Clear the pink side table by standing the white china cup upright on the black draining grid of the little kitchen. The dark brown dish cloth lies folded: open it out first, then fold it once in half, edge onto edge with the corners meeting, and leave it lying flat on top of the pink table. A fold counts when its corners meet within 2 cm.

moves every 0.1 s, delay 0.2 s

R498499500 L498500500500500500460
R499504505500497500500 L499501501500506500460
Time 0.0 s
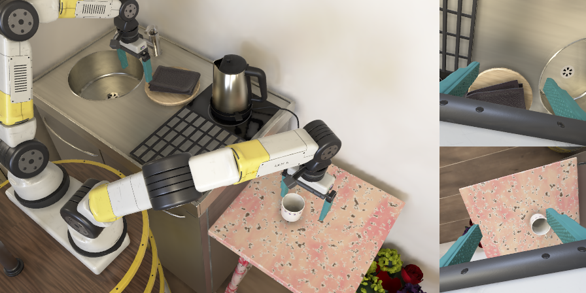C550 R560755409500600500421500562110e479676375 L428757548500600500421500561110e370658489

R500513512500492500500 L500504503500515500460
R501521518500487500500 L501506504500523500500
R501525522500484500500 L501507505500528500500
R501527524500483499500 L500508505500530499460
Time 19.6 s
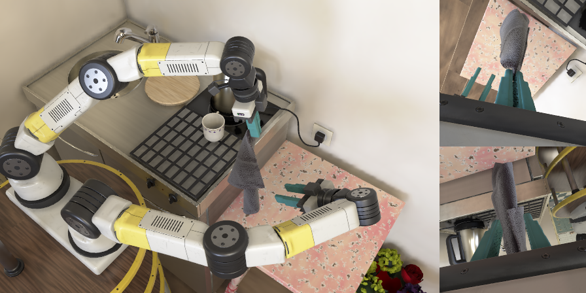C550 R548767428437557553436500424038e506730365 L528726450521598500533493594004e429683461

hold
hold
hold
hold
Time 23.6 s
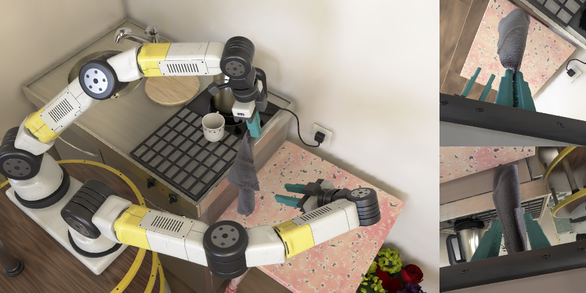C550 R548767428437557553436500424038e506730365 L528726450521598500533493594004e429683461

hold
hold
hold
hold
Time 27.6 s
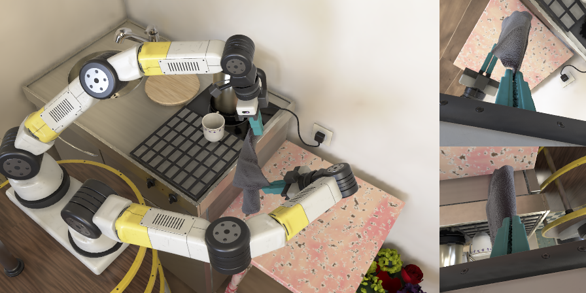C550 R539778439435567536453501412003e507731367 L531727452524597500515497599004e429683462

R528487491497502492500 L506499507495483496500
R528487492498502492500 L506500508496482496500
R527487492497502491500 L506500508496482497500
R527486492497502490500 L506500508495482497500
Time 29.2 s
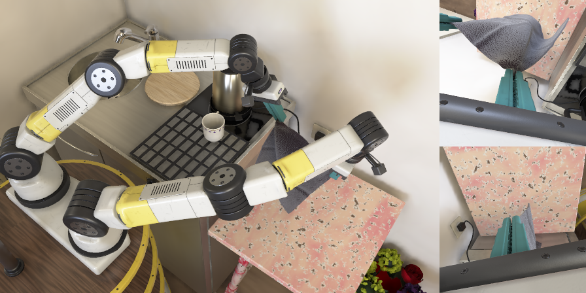C550 R587756436497597524445518418003e507711392 L548732469544590503425535556004e430685467

R520492510496504487500 L512509514493484494500
R520493512497503488500 L513511514492484494500
R520496512497503489500 L513513514492484493500
R519497514497504489500 L514514515492485493500
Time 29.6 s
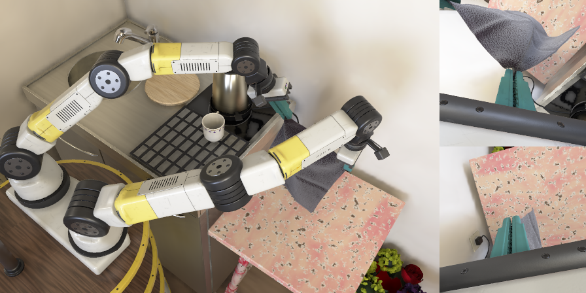C550 R597752440517597517445524420003e506707395 L554736475550586505417546532004e432687468

R518497513497504489500 L513514515492485493500
R518498514498503489500 L513514515492485493500
R518499513498503489500 L513514514492485493500
R516499513497503490500 L513515514491485494500
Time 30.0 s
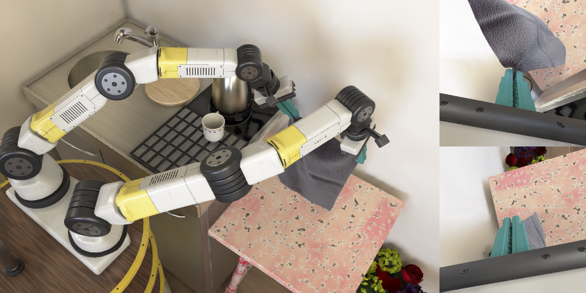C550 R607751446533594511445529422003e506706400 L561743482557582508418557505004e434691470

R514502510497503492500 L511517512491484496500
R511508507497503494500e505512513 L507519508491484497500
R505515501497502498500 L502522502490485499500
R500520498497501501500 L498524499490485502500
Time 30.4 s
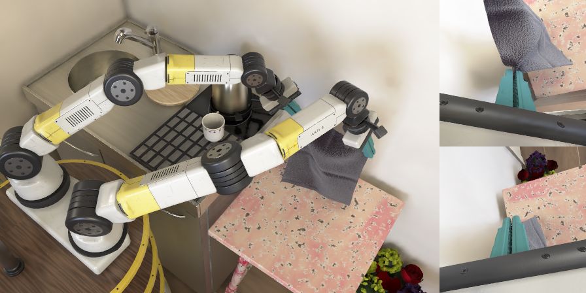C550 R615752451545589505445532423003e506707406 L568751488560579511424561478004e438697471

R497523495497501503500 L495526496489486504500
R493527491497501505500 L492528493489486505500
R488532485497500507500 L488532486490487507500
R483536478498500508500 L483536479491488510500
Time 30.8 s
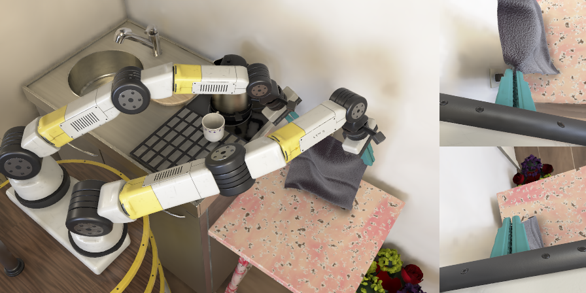C550 R615762450543590500443527422003e508711408 L567762487555583511430553452004e441703469

R479538473498500508500 L478538474493490512500
R476538470498500508500e502509469 L475539471495493512500
R474538469498500508500e501510469 L474539469495494513500
R474538469498501508500e500510472 L474539469495494513500
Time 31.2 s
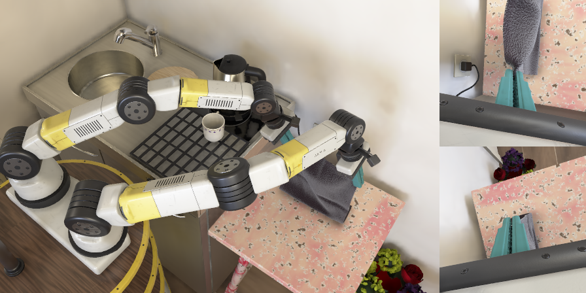C550 R608779440532595497441517421003e509714399 L560779478540591508433535435004e445708465

R475537470498500508500 L474538469496494513500
R475537469498500508500 L473537469496494513500
R475537469498500507500 L474537468496494512500
R474536469499500507500 L474536469496494511500
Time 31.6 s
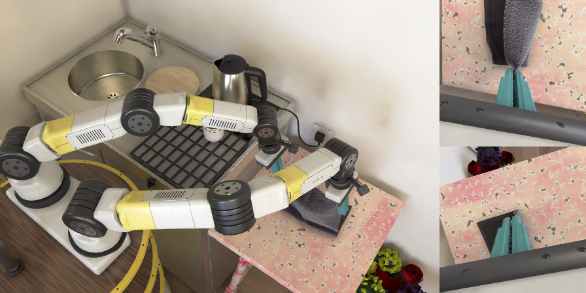C550 R597797426521598494439508421003e509717385 L549797464520598505434517427004e448714459

R474534469499500505500e497513475 L474534469496496509500
R475531468499500503500 L475531470497498506500e502506493
R475528469500500502500 L475528470499499504500e500499492
R475526469 L475526470500499502500
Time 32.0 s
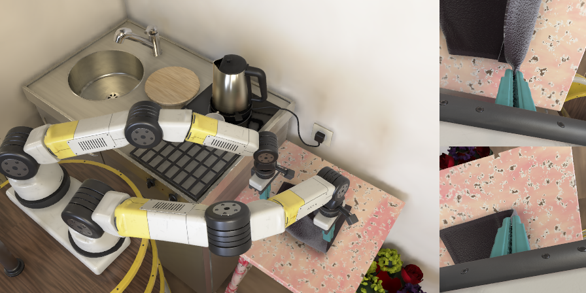C550 R586813413513599492439502421003e507720373 L538813450505600501438503422004e450720453

R475526468 L476526469
R475525468 L476526470499500501500
R476522471e490505478 L477522473
R478519473e490506480 L479519475500500501500
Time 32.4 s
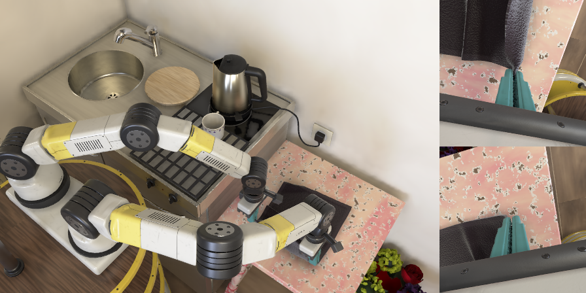C550 R575826398512599492439501421003e502721360 L528826437502600501439501421004e449717448

R481514476e491504483 L481514477
R482510478e491502486 L482511478
R483508479499500500500e492501487 L483508480
R485507481 L484507481499500501500
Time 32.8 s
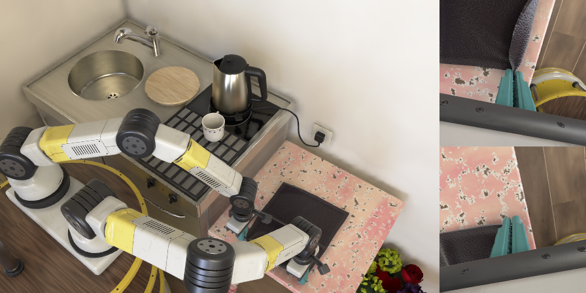C550 R566834387512599492439501421003e496721350 L519834426500600501438501421004e448715441

R490504489 L490503489
R496500497
L499500500
L499500500
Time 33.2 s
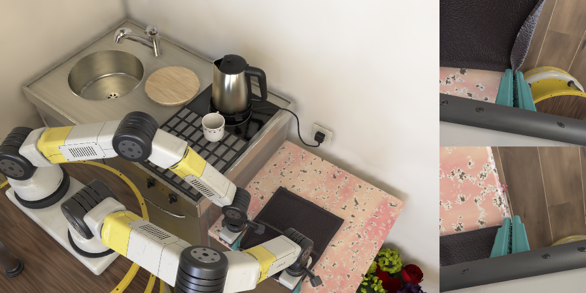C550 R561837381512599492439501421003e492721345 L514837419500600500438500421004e447714437

hold
hold
R505484506 L504484507
R511469514499500499500 L509469514
